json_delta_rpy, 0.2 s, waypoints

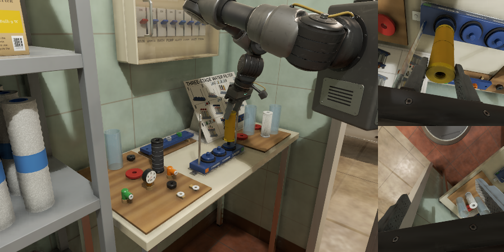R 291 -125 423, 0 0 -100, 0 100 0, 110. L 468 247 164, 29 16 -94, -48 88 0, 43. Base. Camera -445 726 481, 89 -30 -34, -31 -95 1

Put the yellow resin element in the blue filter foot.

{"right": {"position": {"x": 0.1, "y": -0.7, "z": -0.1}}, "left": {"position": {"x": -0.2, "y": -1.0, "z": -1.2}, "rotation": {"roll": 0.1, "pitch": 0.0, "yaw": 0.1}, "grip": 0.31}}
